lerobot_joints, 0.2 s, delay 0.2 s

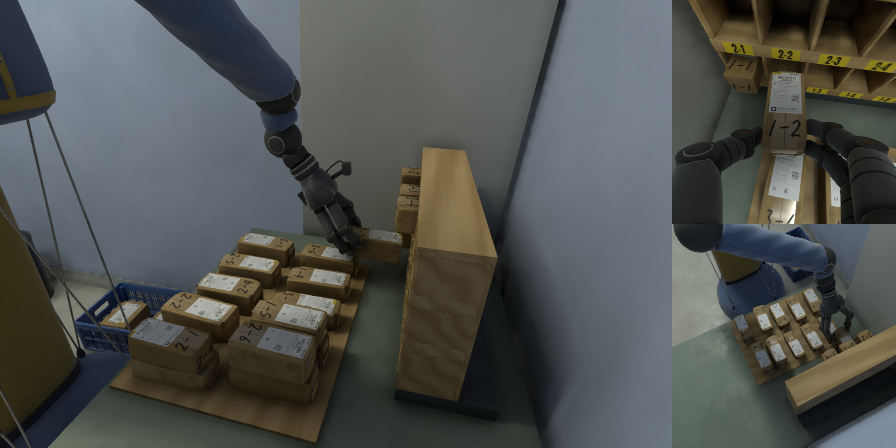R joints 92 4 -126 87 -49 -33 -100, 897 111 101, 60 2 -80, 3 -100 0, 48, tips 0 -36 176, 15 35 178, -15 35 178. Torso joints 850. Base. Camera 972 -593 503, -15 87 -47, 98 18 2
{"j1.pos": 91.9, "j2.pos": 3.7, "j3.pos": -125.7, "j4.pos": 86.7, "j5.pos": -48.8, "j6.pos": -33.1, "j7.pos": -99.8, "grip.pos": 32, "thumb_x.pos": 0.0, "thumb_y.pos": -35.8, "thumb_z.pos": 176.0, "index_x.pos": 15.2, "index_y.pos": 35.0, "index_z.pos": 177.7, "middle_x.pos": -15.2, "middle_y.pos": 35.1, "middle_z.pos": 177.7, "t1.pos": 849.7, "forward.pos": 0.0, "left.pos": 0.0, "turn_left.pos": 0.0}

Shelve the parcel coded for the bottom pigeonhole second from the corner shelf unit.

{"j1.pos": 91.5, "j2.pos": 3.6, "j3.pos": -126.1, "j4.pos": 84.7, "j5.pos": -46.7, "j6.pos": -33.2, "j7.pos": -101.6, "grip.pos": 22, "thumb_x.pos": 0.0, "thumb_y.pos": -18.9, "thumb_z.pos": 171.2, "index_x.pos": 15.2, "index_y.pos": 21.4, "index_z.pos": 174.7, "middle_x.pos": -15.2, "middle_y.pos": 21.0, "middle_z.pos": 174.8, "t1.pos": 849.8, "forward.pos": 0.0, "left.pos": 0.0, "turn_left.pos": 0.0}
